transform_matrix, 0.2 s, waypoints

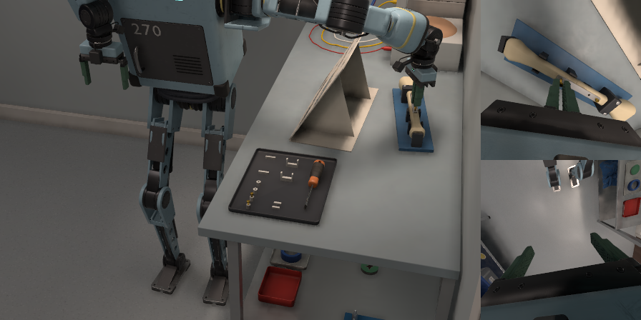R 278 -111 203, 0 0 -100, 0 100 0, 110. L -33 753 97, -1 0 -100, -88 -47 1, 8. Base. Camera 1792 782 1060, -79 -26 -55, -29 96 -2
right matrix: -1.000 0.000 0.001 0.278 0.000 1.000 0.001 -0.111 -0.001 0.001 -1.000 0.203; gripper: 0.110
left matrix: 0.469 -0.883 -0.006 -0.033 -0.883 -0.469 -0.005 0.753 0.001 0.008 -1.000 0.097; gripper: 0.008
base: 0.000 0.000 0.000

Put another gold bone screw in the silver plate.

left matrix: 0.469 -0.883 -0.007 -0.033 -0.883 -0.469 -0.005 0.753 0.001 0.008 -1.000 0.090; gripper: 0.000
base: 0.000 0.000 -0.001
